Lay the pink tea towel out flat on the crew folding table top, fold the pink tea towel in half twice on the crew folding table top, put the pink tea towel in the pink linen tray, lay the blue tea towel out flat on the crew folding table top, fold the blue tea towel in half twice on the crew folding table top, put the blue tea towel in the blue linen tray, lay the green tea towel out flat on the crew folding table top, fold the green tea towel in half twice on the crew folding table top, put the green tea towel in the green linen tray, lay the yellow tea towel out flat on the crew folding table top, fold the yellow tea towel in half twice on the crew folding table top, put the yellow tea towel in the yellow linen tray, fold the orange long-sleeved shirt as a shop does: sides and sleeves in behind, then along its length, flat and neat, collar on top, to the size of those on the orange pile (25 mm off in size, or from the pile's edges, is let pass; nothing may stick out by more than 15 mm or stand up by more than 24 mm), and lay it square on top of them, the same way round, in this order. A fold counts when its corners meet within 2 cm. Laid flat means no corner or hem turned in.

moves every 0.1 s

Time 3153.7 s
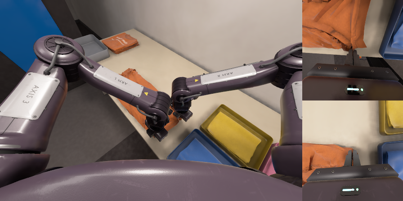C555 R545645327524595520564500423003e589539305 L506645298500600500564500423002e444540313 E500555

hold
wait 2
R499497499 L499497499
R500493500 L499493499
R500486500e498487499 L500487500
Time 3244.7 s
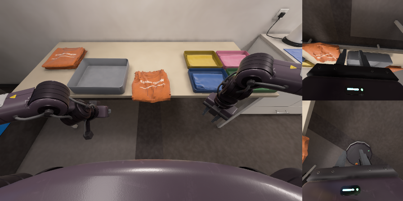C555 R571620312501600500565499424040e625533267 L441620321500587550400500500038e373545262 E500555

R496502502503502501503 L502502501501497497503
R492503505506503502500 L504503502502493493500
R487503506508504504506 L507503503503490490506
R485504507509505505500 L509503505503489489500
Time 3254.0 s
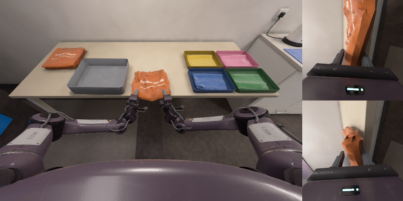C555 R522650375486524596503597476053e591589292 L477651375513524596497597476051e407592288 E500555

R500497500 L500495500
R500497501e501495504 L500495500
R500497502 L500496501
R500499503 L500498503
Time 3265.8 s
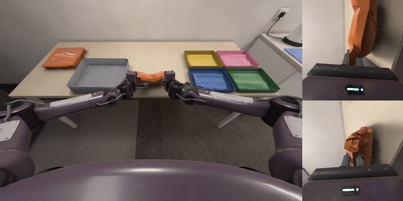C555 R522617386487538592505593462016e605572292 L477618386513537592495593463014e396577289 E500555

R499480507498500499500 L500480507497500501500
R499479507498500499500 L499480507498500501500
R499480508498500500500 L499479507498500500500
R500481509498500500500e496495505 L500479508498500500500
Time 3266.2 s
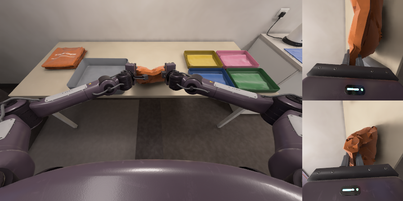C555 R522607391488541590506591459016e604572292 L477607391512541590495591459014e396575290 E500555

R500481509498500500500 L500480509498500500500
R500480509498500500500 L501481509498500500500
R500481508 L500481509498500501500
R501481508498500499500 L500480509
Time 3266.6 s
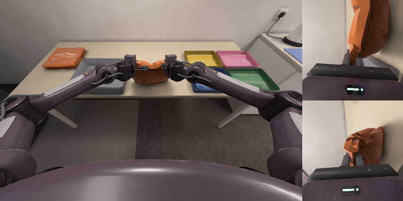C555 R522599395488543589506590457016e602570294 L476599395512544589494590457014e398574292 E500555

R500481508 L500480508499500500500
R500480508498500500500 L500480508498500500500
R500480508 L500480508
R500481508499500500500 L500480508498500501500
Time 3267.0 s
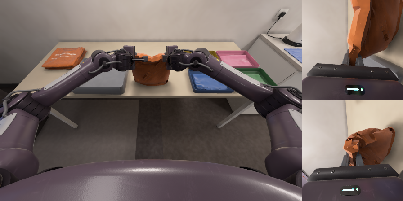C555 R522590399488546588506589455016e600569297 L477590399512545588494589455014e401573295 E500555

R500481508499500499500 L500480508
R500479507499500499500 L500480507
R500479506499500500500 L500480506499500500500
R500479505e493490508 L500478505
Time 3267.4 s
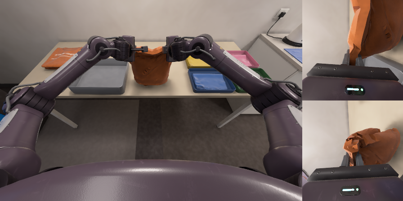C555 R522581403488547587506588454016e596566300 L477581403512547587494588454014e405571298 E500555

R500478505 L500478504e507489508
R501478505 L499479503
R500479504 L499479503
R500479503 L500479503
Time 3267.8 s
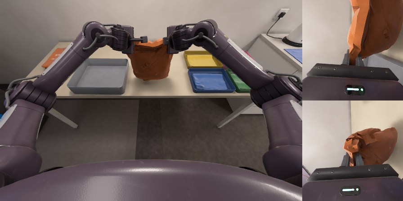C555 R522573405488547587506588454016e594562303 L476574405512547587494588453014e407567301 E500555

R500478504 L500478503
R500479504 L499478504
R500479503 L500479504
R500481502 L500482504
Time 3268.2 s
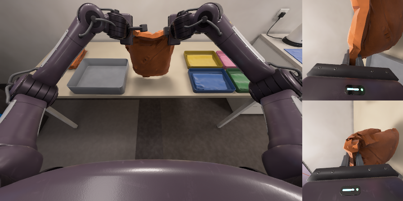C555 R522563408488547588506588454016e591558305 L476563407512547587494588453014e411563304 E500555

R499486501 L500487502
R500492500 L500491500
R500496500 L500496499
hold
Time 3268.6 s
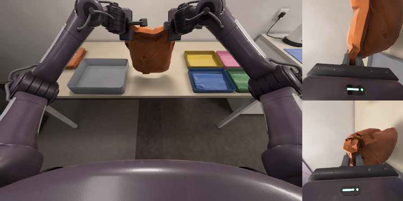C555 R522560408488547588506588454016e589556306 L476560408512547587494588453014e412561305 E500555

hold
R500500498
hold
hold
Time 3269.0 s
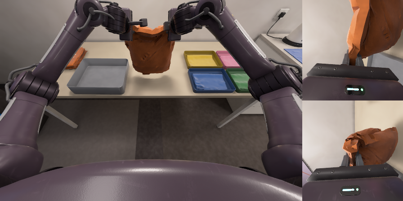C555 R522560408488547588506588454016e589556306 L476560408512547587494588453014e412561305 E500555

L500500498
R501499498
hold
L500499498
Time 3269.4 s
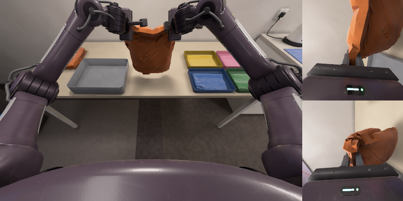C555 R522559408488547588506588454016e589556306 L476560408512547587494588453014e412561305 E500555

R500500498
L500500498
hold
hold
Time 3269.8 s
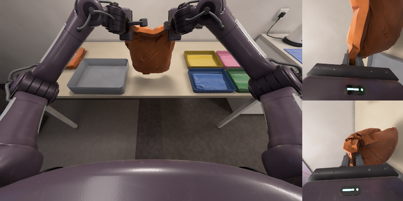C555 R522559408488547588506588454016e589556306 L477560408512547587494588453014e412561305 E500555

hold
hold
hold
hold
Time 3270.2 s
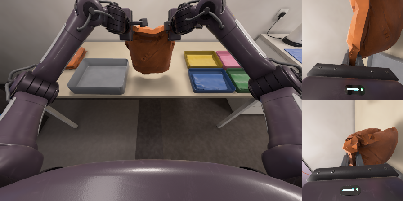C555 R522560408488547588506588454016e589556306 L476560408512547587494588453014e412561305 E500555

hold
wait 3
R500497498 L500498498
R500494498 L501495498
R500490498 L501490498
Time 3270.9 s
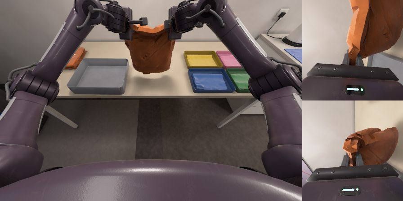C555 R522558408488547588506588454016e589556306 L477558408512547587494588453014e413561306 E500555

R500487498 L501487498
R499489497 L501488498
R499492498 L500493498
hold
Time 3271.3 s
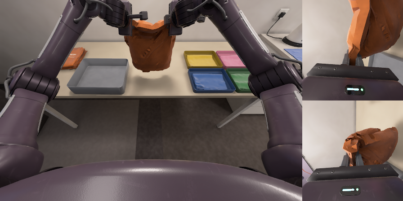C555 R522554408488547588506588454016e588554307 L477554408512547587494588453014e414559307 E500555

L500499499
hold
hold
hold
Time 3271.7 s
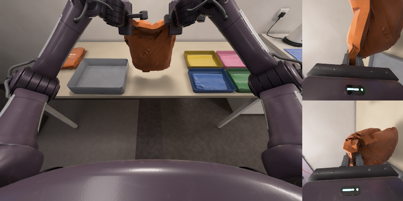C555 R522554408488547588506588454016e587554307 L477554408512547587494588453014e414558307 E500555

hold
B501503500
B504508500
B506513500
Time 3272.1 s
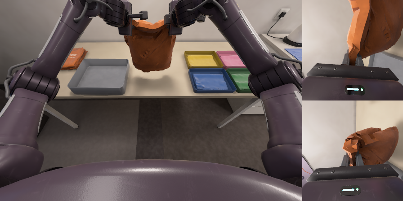C555 R522553408488547588506588454016e587554307 L477554408512547588493588454014e414558307 E500555

B508517501
B510522501
B512526501
B514531501
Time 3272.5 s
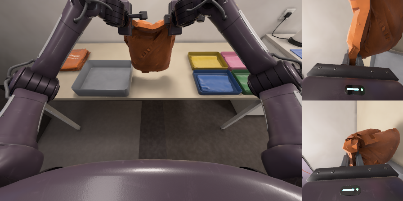C555 R521554408488547588506588454016e585554308 L476554408512547587493588453014e412559307 E500555

B516537501
B518541501
B519544502
B521546502
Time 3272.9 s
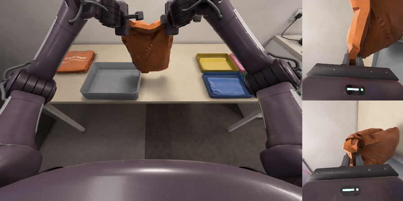C555 R518554408488547588507588454016e585553307 L473555408512547587494588453014e412560304 E500555

B523548501
B524550500
B525553501
B527557502
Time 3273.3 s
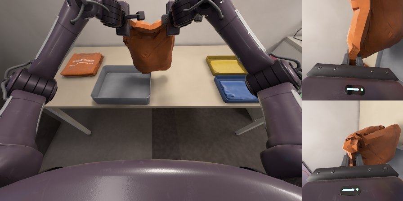C555 R518554408488547588506588454016e584554306 L473554408512547587493588453014e411559304 E500555

B528560502
B528562502
B529564502
B530565501
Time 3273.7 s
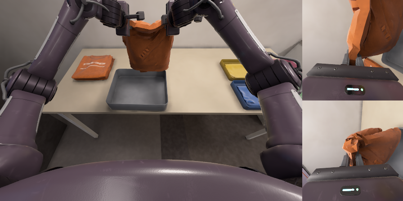C555 R519554408488547588507588454016e587554306 L474554407512547587494588453014e413560304 E500555

B530567502
B531570503
B531568502
B531566501
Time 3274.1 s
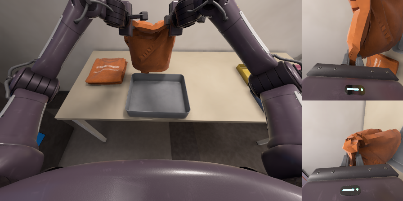C555 R522554407488547588506588454016e588555306 L477555407512547587494588453014e414559306 E500555

B530565501
B530565502
R499500498 B530565502
B529563502
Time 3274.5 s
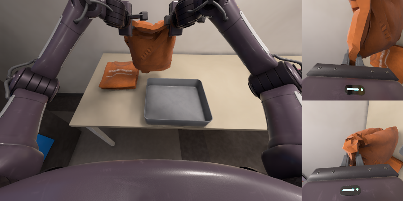C555 R522554407488547588506588454016e592555305 L477555407512547587494588453014e418559304 E500555

B529562502
B528560501
B527558501
B525555502
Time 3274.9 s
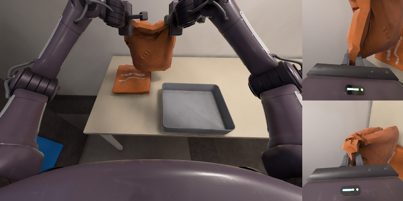C555 R522554407488547588506588454016e591555305 L477555407512547587494588453014e417559304 E500555

B524552502
B522549501
B521546501
B519542501
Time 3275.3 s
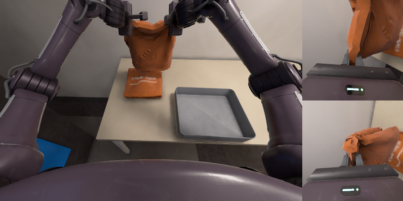C555 R522554407488547588506588454016e591555305 L477555407512547587494588453014e417559305 E500555

B518538501
B516535501
B514531501
B512526501
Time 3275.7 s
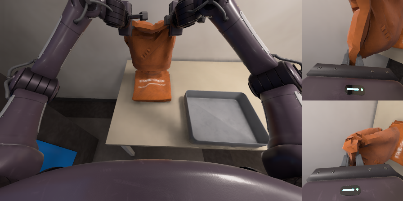C555 R522554407488547588507588454016e590555305 L477555407512547587494588453014e416559305 E500555

B510521501
B508517500
B506512500
B503507500
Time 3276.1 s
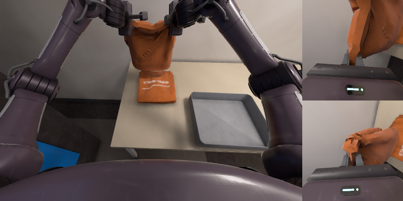C555 R522554407488547588507588454016e589555306 L477555407512547587494588453014e415559305 E500555

hold
hold
hold
hold
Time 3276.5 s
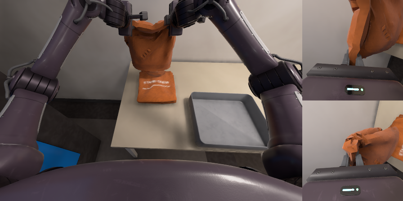C555 R522554407488547588506588454016e588555306 L477554407512547587494588453014e414559306 E500555

hold
hold
hold
hold
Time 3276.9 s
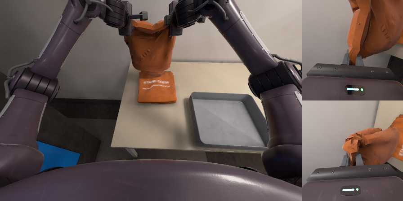C555 R522554407488547588506588454016e588555306 L477555407512547587494588453014e414559306 E500555

hold
hold
hold
hold
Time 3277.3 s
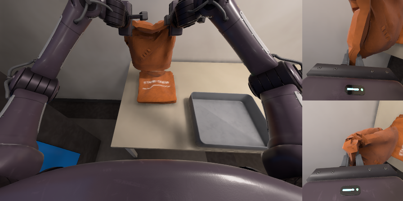C555 R522554407488547588506588454016e588555306 L477555407512547587494588453014e414559306 E500555

hold
hold
hold
hold
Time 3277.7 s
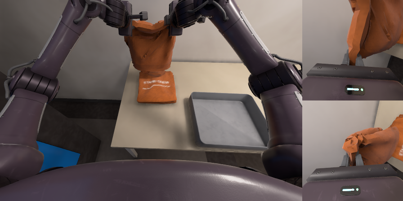C555 R522554407488547588506588454016e588555306 L477555407512547587494588453014e414559306 E500555

hold
hold
hold
hold
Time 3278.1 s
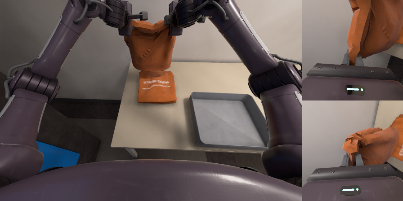C555 R522554407488547588506588454016e588555306 L477555407512547587494588453014e414559306 E500555

hold
hold
hold
hold
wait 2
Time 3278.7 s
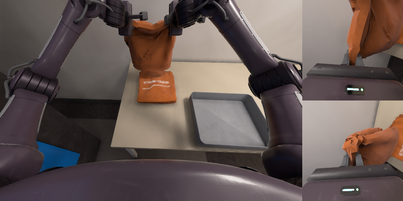C555 R522554407488547588506588454016e588555306 L477555407512547587494588453014e414559306 E500555

hold
hold
R502501502 L502501501
R505501506 L504501505
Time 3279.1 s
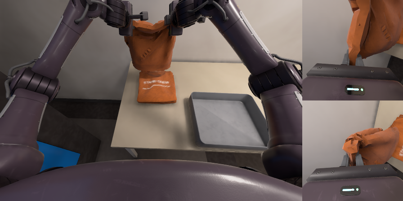C555 R522554408488547587506588454016e588555306 L478555408512547587493588453014e414559306 E500555

R508502511 L508502512
R512502516 L511503517501500500500
R513503521501500500500 L513503520
R513503522 L514503521501500500500
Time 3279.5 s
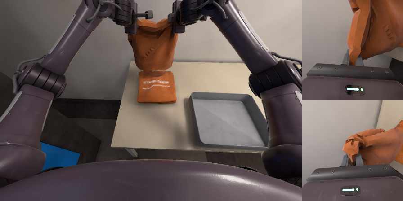C555 R527556417488547588506589454016e588554306 L482556416512547588494588454014e419558308 E500555

R512503521 L514503521
R511503520501500500500 L513503520501500500500
R509505519 L509505519
R507507518501500500500 L506507518502500500500
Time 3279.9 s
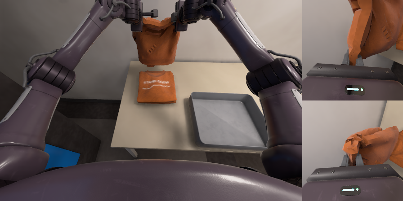C555 R532558427488546588506589455016e585553307 L487558426512546588494589455014e427554311 E500555

R503509517 L503509518
R500511516501500500500 L500510517
R500512516 L499511516501500500500
R501512515501500500500 L499512514
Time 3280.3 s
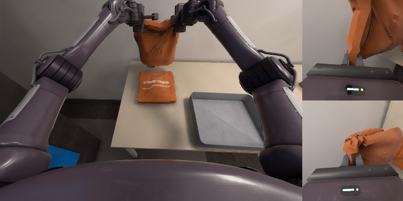C555 R532562434488545589506589456016e581553309 L488562434512544589494590456014e433553312 E500555

R500513511502500500500 L499513511501500499500
R499515507 L500514506502500499500
R499515502501500500500 L499515502
R499515498502500500500 L499515499501500500500
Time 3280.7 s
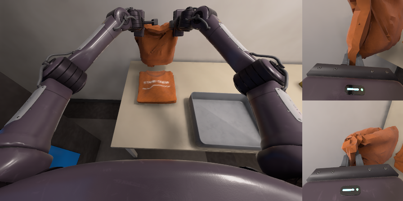C555 R532569438487543590506590458016e578555309 L488569438512542590494591458014e436555312 E500555

R500515497 L499515498502500500500
R501515496502500500500 L500515497
R500514493 L500514493501500500500
R499514490501500500500 L500514489501500500500
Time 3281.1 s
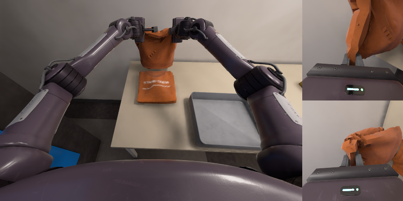C555 R532575437488541591506591460016e581560308 L488576437512541591494591460014e433559311 E500555

R500512486501500500500 L499513485502500500500
R500513483502500500500 L499513483
R500512483 L499512483501501500500
R499512483501500500500 L499512483502501500500
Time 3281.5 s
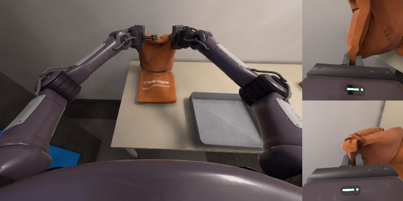C555 R532581430488539591505592462016e587564305 L488581430513539591494592462014e426565309 E500555

R499512483501500500500 L499513483
R499514482502499500500 L499513483502500499500
R500514482 L500514483
R500515482502500500500e510504493 L500515482502500500500
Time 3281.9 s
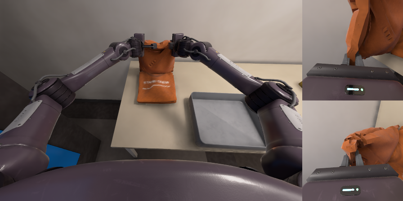C555 R532587423487537592505593464016e593568301 L488587423513536592495593464014e420570306 E500555

R500514482 L500515482
R501515482502500500500 L499515482502500500500
R501514483502500501500 L500515482
R500514483502500501500 L499515483502500500500e492502496
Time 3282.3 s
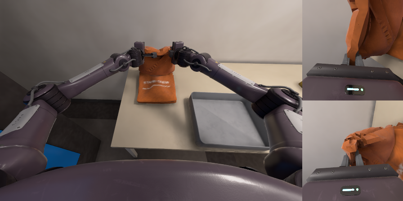C555 R532593416487534593504594466016e598571297 L488594416513534593495594466014e415573303 E500555

R499515482502500500500 L499514483
R499515482502500500500 L500514483502500500500
R499515483502500500500 L500514483502500500500
R500513484502500500500 L500513484502500500500
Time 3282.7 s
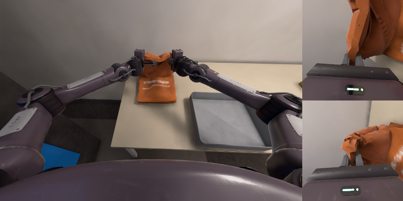C555 R532600409487532594504595468016e602573293 L488600409513532594495595469014e411574300 E500555

R500510488 L499510488
R500505493501500500500 L500506493
R500502496 L500503497501500500500
L500501498
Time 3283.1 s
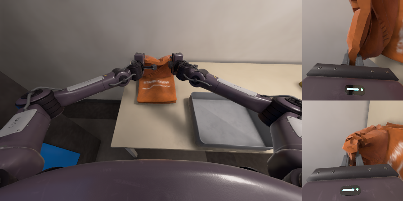C555 R532602407487531594504595469016e604574291 L488602407513531594495595469014e409575299 E500555

hold
hold
hold
hold
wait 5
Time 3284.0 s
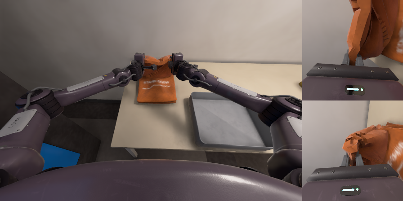C555 R532602407487531594504595469016e604574291 L488602407513531594495595470014e409575299 E500555

R499502497 L500502497
R499504495501500500500 L500504495
R500508492 L500507492501500500500
R500511489502500500500 L500510489
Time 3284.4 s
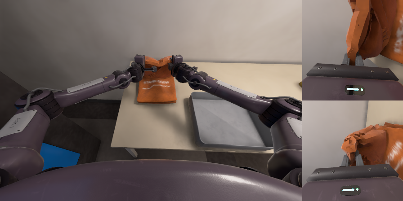C555 R532604404487530594504595470016e604575290 L488604405513530594495595470014e409576299 E500555

R499513487 L500514487502500499500
R499514487502500500500 L500515487
R500513487 L500515486502500500500
R500513486502500500500 L500514485502500500500
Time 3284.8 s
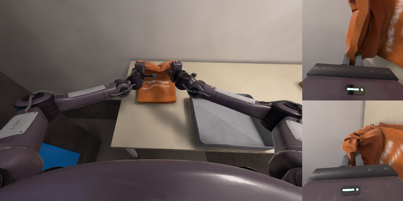C555 R532610399487528595504596472016e606577288 L488611399513528595496596472013e408577297 E500555

R500514486 L500514485502500500500
R499516486502500500500 L499514486
R499515486e500502499 L499514486502500500500
R500514486502500501500 L500515486
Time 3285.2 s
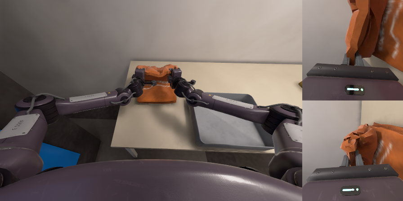C555 R532616393487526596504596474015e606579286 L488616393513526596496597474013e407579296 E500555

R501513486 L500515486502500500500
R500515486502500500500 L500514486e502501501
R500514486 L500514486502500500500e503500501
R500514486502500500500 L500514486
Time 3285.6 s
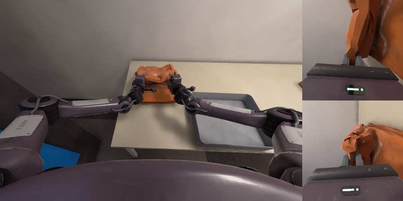C555 R532623388487525596503597476015e607581285 L488623388514524596496597476013e407580296 E500555

R499515486 L500515486502500500500
R499515486502500500500 L500514486
R499514486 L499514485
R499514486 L499514485501500499500
